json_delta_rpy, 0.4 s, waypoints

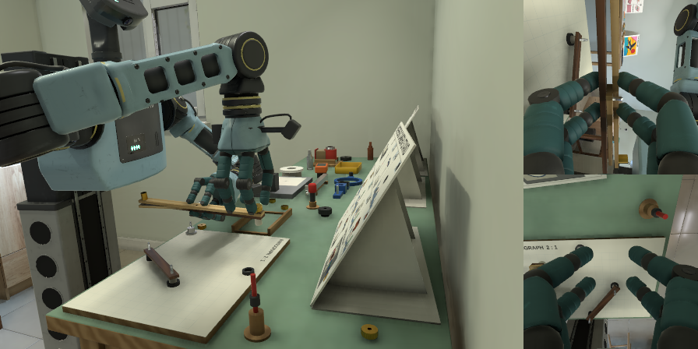R 431 -241 167, 0 0 -100, -19 -98 0, 34, tips 18 -25 131, 19 25 131, -19 25 131, -19 -25 131. L 279 -78 106, -28 -95 -16, -5 -15 99, 11, tips 19 12 130, 19 -15 131, -19 -15 130, -19 14 130. Base. Camera 585 -805 326, -22 96 -20, 98 21 -5

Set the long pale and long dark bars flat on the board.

{"right": {"position": {"x": 0.0, "y": -0.1, "z": -0.1}, "thumb": {"thumb_x": 0.0, "thumb_y": -0.1, "thumb_z": 0.0}, "index": {"index_x": 0.0, "index_y": 0.3, "index_z": 0.7}, "middle": {"middle_x": 0.0, "middle_y": 0.4, "middle_z": 0.1}, "ring": {"ring_x": 0.0, "ring_y": 0.2, "ring_z": 0.1}}, "left": {"position": {"x": 1.6, "y": 4.1, "z": 0.1}, "rotation": {"roll": -9.0, "pitch": 2.9, "yaw": 1.0}, "grip": 0.00, "thumb": {"thumb_x": 0.0, "thumb_y": -21.1, "thumb_z": -11.0}, "index": {"index_x": 0.0, "index_y": 34.8, "index_z": -22.8}, "middle": {"middle_x": 0.0, "middle_y": 34.7, "middle_z": -22.7}, "ring": {"ring_x": 0.0, "ring_y": -32.8, "ring_z": -20.8}}}
